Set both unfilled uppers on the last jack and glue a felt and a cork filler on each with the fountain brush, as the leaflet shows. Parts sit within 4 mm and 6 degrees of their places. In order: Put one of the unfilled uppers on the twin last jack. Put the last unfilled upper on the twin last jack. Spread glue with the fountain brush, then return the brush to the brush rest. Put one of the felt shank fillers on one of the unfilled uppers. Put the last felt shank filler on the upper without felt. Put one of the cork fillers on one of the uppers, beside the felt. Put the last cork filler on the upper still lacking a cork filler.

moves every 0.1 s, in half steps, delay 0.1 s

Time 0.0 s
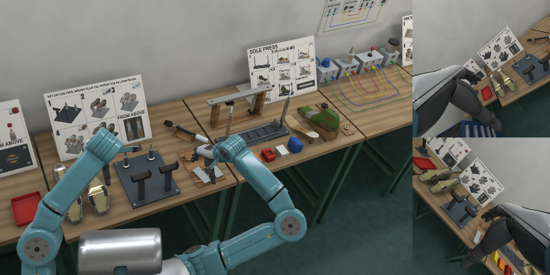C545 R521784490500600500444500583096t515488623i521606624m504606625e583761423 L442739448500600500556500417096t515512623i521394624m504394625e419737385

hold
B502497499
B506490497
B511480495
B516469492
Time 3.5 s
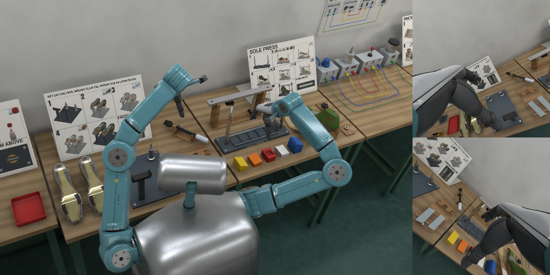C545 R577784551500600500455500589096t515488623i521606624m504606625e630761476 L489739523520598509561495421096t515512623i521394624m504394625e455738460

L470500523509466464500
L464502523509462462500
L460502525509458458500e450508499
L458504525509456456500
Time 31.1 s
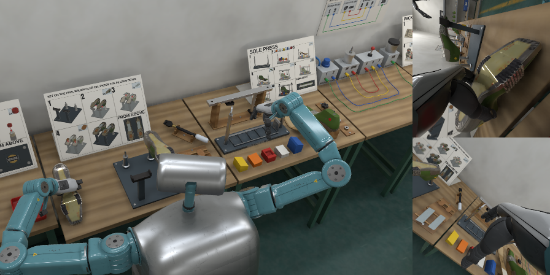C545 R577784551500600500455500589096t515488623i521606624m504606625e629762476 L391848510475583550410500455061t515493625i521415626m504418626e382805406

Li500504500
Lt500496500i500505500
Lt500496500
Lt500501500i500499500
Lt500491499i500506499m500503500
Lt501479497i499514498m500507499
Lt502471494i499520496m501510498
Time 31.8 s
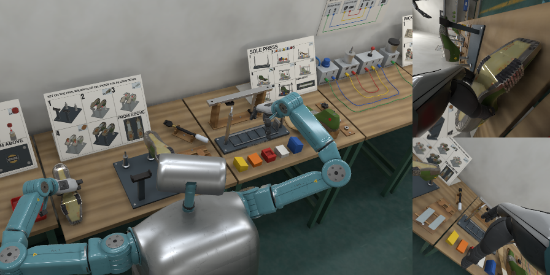C545 R577784551500600500455500589096t515488623i521606624m504606625e629762476 L391848510475583550411500455053t515487624i521420625m504418625e382805406

hold
Lt502471494i499521496m500512498
hold
Lm500511498
hold
hold
L500498500
L500496500
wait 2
L500488500498500500500
L500480500
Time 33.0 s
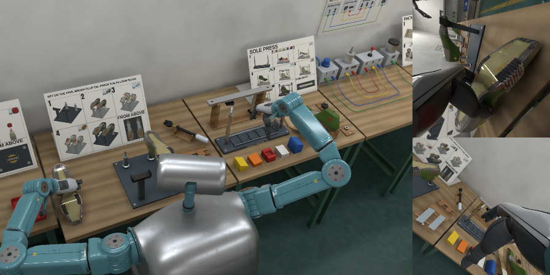C545 R577784551500600500455500589096t515488623i521606624m504606625e629762476 L391848510475583550410500455051t516487625i521421625m504420625e382805407

L500472500498500498500
L500468498496500496500
L500462498494500498500
L502462500494500498500
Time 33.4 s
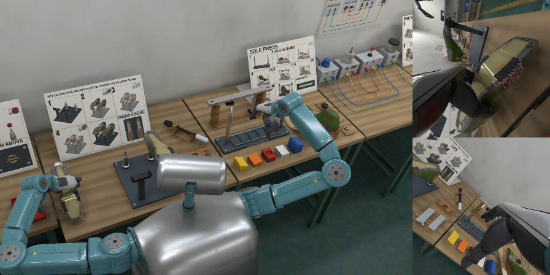C545 R577784551500600500455500589096t515488623i521606624m504606625e629762476 L391844510476585548410500456051t517487625i521421625m504420625e381804408

L502462502494498496500t499470493i500520496
L502464500494500496500
L502462500492500496500
L504460502492500496500
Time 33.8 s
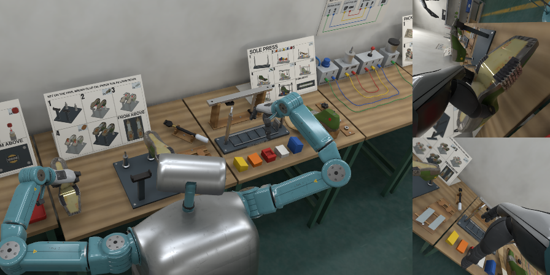C545 R577784551500600500455500589096t515488623i521606624m504606625e629762476 L391836510478587544411500455051t516487625i521421625m504420625e381802410

L508460504490500496500
L510462506490500494500
L514460508490500494500
L518460508490500494500
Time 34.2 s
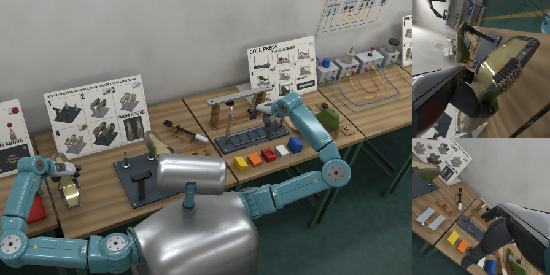C545 R577784551500600500455500589096t515488623i521606624m504606625e629762476 L392829510481591537411500455051t515487625i522421625m504420625e381799415

L520460508490500496500
L522460508490500496500e503476530
L522462510490498494500
L524466510490500494500
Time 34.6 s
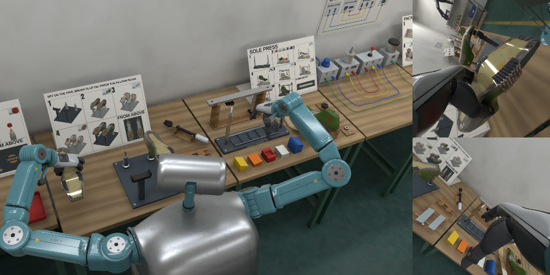C545 R577784551500600500455500589096t515488623i521606624m504606625e629762476 L397821512485594530410500456051t515487625i522421625m504420625e381796422

L524468510490500494500
L526468509490500494500
L526472509490500494500
L524476508490500496500
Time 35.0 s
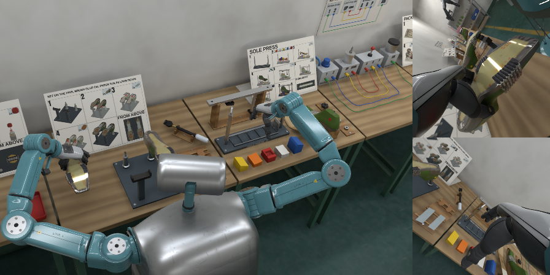C545 R577784551500600500455500589096t515488623i521606624m504606625e629762476 L402814513489597522411500455051t515487624i522421625m504420625e383792429

L522480508492500496500
L522480506492500496500
L520484506492500496500
L516486506
